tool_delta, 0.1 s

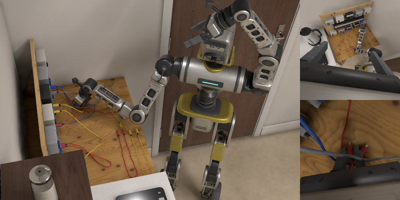R -327 1624 1545, -42 88 22, 46 0 89, 20. L 196 911 1232, -73 67 14, 29 12 95, 110. Base. Camera 1646, 3 71 70, 100 -5 0

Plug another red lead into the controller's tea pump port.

R499500500500500500501 L500500500 B500500500
